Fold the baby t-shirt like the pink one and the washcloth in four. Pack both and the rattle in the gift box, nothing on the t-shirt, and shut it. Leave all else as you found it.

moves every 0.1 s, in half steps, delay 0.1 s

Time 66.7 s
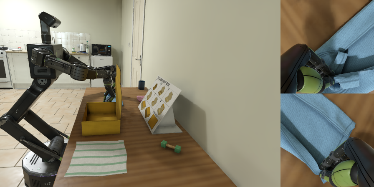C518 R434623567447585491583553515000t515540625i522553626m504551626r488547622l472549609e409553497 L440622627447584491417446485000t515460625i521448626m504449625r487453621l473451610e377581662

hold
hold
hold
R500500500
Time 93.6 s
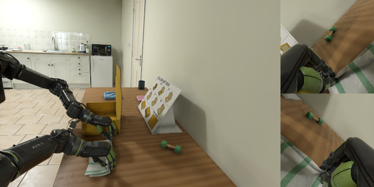C518 R473622389541591506586459530002t516534623i521550625m504552626r487553622l471555610e414568306 L466622437541591505409541506000t514462625i522448626m504447625r487447623l471445610e378577497

R493454452498500514500i499514500m500513499r501509499l502512499e493450458 L495464467509544513500t500515500i499484499r501486499l502488499
R495466453497500518500t500496500i499507499r501506499l501507499 L493482473510552515500r501493498l501494499
R494470455497500518500i500504499 L495488476508552515500i500499500m500499500
R494472457497500516500 L493492475508552517500
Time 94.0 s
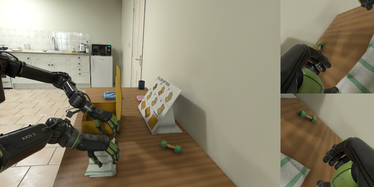C518 R472611380533594504590467530040t515519624i521573626m504574626r488572622l472575610e413558297 L465614430534594500412532534042t515482624i521425626m504426625r487425622l472424609e382566500

R492474456497500516500 L493492475508552517500e537412494
R489474457497500516500l500501500 L493492475508552515500e538414484
R489476457497500516500 L494490477509548513500e534440477
R491476458497500516500 L496492478509546513500e529470471
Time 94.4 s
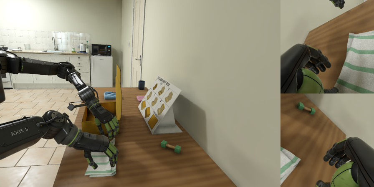C518 R470606370521598503593479531041t515519624i521575625m504575626r488575622l472577610e409551290 L464613424522597496428519567042t515482624i521425625m504425626r488424621l472422609e389550500

R493476458497500516500 L496492478508548515500
R493472458498500514500 L495490474508550515500
R494476457497500516500 L492492471508552515500
R493476458497500516500 L492492471508550515500
